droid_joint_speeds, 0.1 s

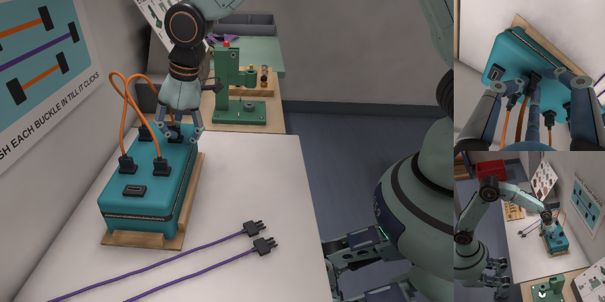R joints 7 22 97 1 37 -102, 536 -69 140, 23 -4 -97, -8 100 -6, 24, tips 0 -9 147, 33 18 146, -1 13 138. Torso joints 187. Base. Camera 374 465 499, 6 -79 -61, -100 -7 0

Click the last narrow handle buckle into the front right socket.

[0.00, 0.00, 0.00, -0.01, 0.00, 0.01, 0.94, 0.000, 0.020, -0.006, 0.000, 0.000, 0.000, 0.000, 0.000, 0.000, -0.001, 0.000, 0.000, 0.00]
